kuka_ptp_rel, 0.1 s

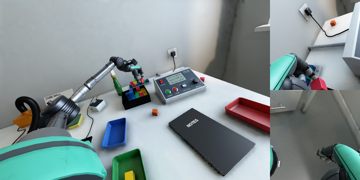R joints 51 108 -112 140 -17 -32 97, 168 -340 517, -33 0 -94, 94 0 -33, 96, tips 15 -12 123, 21 106 124, 4 106 125, -13 107 122, -28 104 102. L joints 80 82 -44 86 77 -60 13, 629 527 856, 14 -1 -99, -98 -16 -14, 11, tips 15 -29 124, 15 -65 125, 7 -45 63, -11 -42 56, -22 -41 51. Torso joints 80. Base. Head 48 15. Camera 231 69 1120, 51 72 -48, 69 -67 -27

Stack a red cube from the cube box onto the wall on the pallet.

L: PTP_REL {A1 0.97, A2 -1.99, A3 -0.13, A4 -0.77, A5 -4.48, A6 -1.81, A7 4.66}
L: GRIP(0.0)
